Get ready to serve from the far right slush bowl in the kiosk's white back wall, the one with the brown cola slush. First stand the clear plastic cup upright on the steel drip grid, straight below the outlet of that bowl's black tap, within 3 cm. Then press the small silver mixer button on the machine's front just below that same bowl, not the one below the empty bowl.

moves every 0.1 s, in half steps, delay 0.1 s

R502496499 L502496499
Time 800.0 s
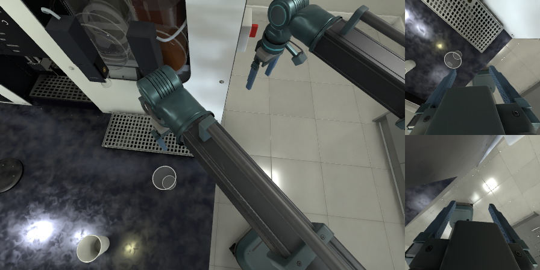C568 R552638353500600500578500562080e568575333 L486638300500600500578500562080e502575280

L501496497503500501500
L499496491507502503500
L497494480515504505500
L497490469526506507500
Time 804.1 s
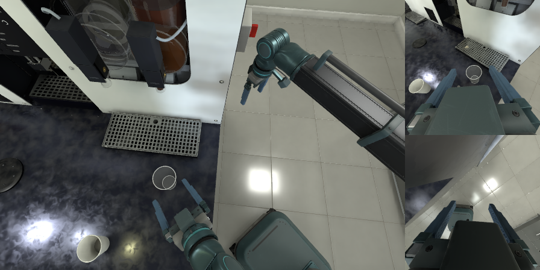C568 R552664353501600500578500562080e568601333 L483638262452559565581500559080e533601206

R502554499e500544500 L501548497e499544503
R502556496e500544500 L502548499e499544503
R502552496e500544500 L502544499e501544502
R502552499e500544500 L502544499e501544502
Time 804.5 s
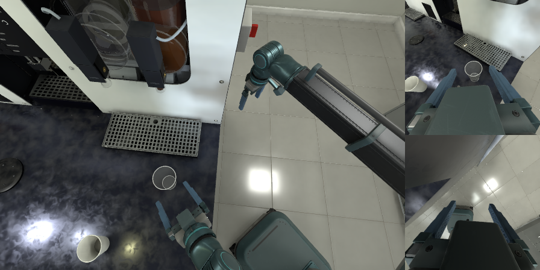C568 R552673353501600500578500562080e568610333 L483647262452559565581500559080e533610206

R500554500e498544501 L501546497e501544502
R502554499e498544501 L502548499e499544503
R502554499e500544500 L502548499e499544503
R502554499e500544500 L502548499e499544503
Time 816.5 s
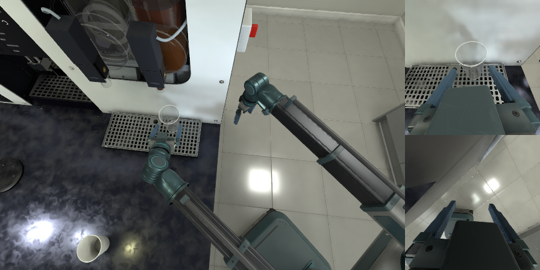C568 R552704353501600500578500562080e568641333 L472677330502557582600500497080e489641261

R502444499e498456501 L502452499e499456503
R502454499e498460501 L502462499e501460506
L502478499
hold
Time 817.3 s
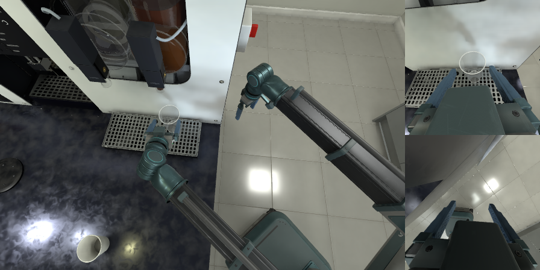C568 R552694353501600500578500562080e568631333 L472668330502558581600500497080e489631261

L492462521518506498460
L488448531524508497460
L487438536528510496500
L484432538531512497460
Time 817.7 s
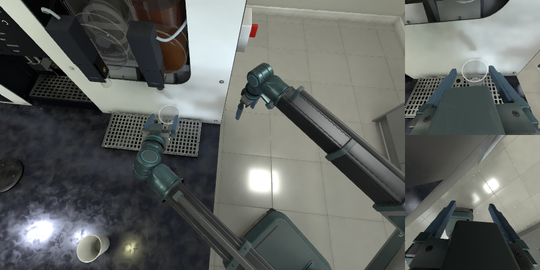C568 R552694353501600500578500562080e568631333 L470662334506549587600499493070e485631262

L484428538533512496460
L485430537531510497460
L488436533528510496500
L493446526522508498500
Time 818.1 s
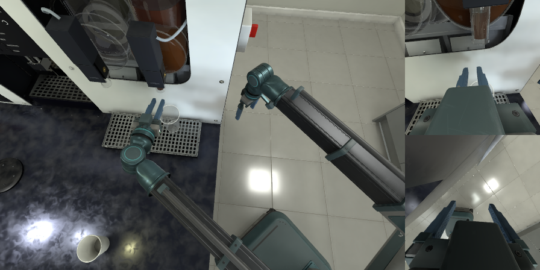C568 R552694353501600500578500562080e568631333 L466648343515527595599500485013e476631266

L494460518516506499500
L498474508509502499500
hold
hold
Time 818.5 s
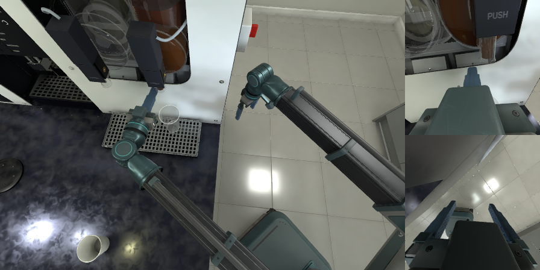C568 R552694353501600500578500562080e568631333 L464641347519515597598501480000e471631269

hold
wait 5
L507496515500502500500
L510496531
L511498540
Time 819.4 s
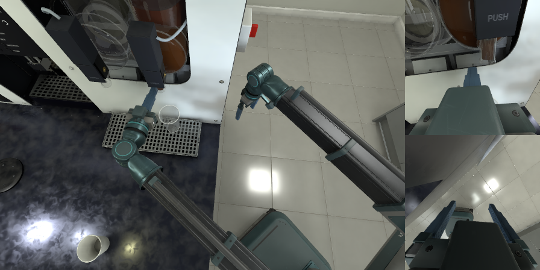C568 R552694353501600500578500562080e568631333 L465640348520515597598501480000e472631271

L511498540497500499500
L508498532
L507496522
L505494516
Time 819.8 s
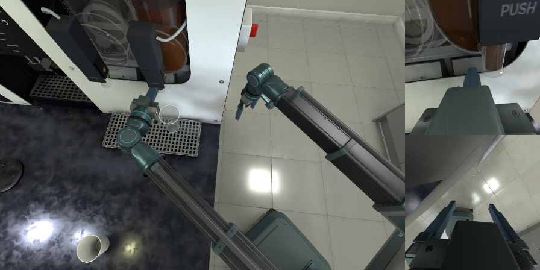C568 R552694353501600500578500562080e568631333 L466641357520516597598500480000e472631279

L505494516
L505494516
L504494514
L506494513
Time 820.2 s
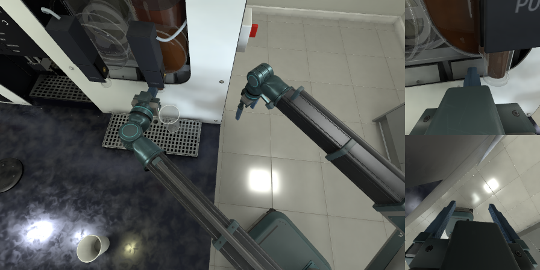C568 R552694353501600500578500562080e568631333 L467641360520516597598500480000e473631282

R500496500
L505494511
hold
L504494510
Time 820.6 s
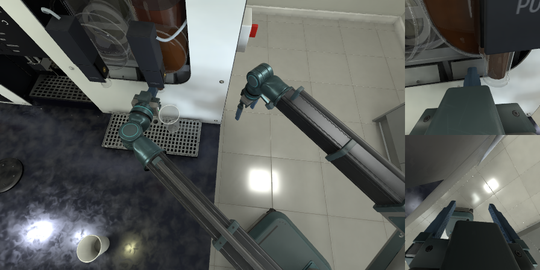C568 R552694352501600500578500562080e568631333 L467641360520516597598500480000e473631282

R503498501 L501494494
L496494472
L490494445
L484492425
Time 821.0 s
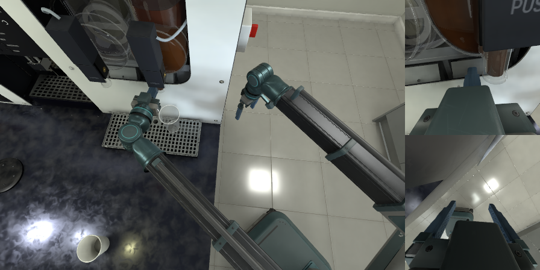C568 R552694353501600500578500562080e568631333 L467641358520516597598500480000e473631280

R501496497 L483492416
R502496499 L484494418500500500540
L485494420500500500540
L487496419500500500540
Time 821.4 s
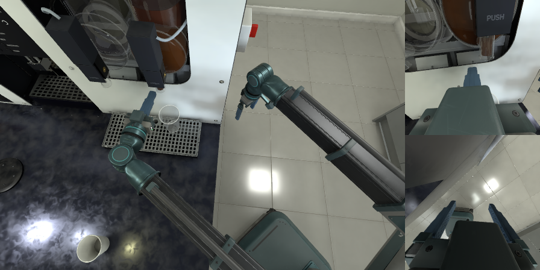C568 R552694353501600500578500562080e568631333 L463641341520515597598500480000e470631264

L485496422500500500540
L485496427500502500540
L489496441501502502540
L491496456501500502540
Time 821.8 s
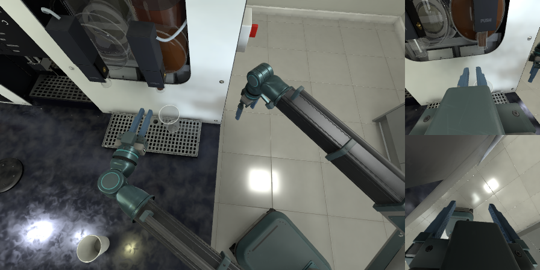C568 R552694353501600500578500562080e568631333 L460641326520515597598500480017e468631249

L499496475500500500540
L501496490500500500528
hold
hold
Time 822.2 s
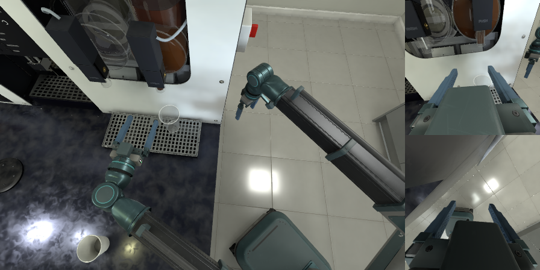C568 R552694353501600500578500562080e568631333 L458641318520515597598500480080e467631244

hold
L502496499
hold
hold
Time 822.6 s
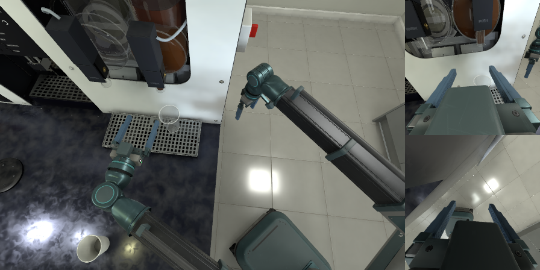C568 R552694353501600500578500562080e568631333 L458641318520515597598500480080e467631244

hold
hold
hold
hold
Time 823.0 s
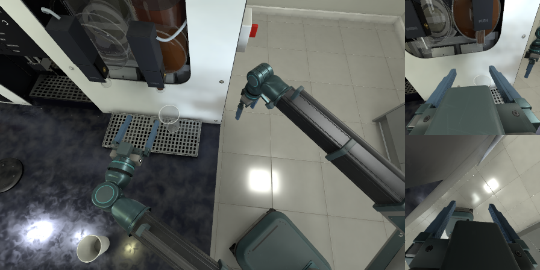C568 R552694353501600500578500562080e568631333 L458641318520515597598500480080e467631244

hold
hold
hold
hold
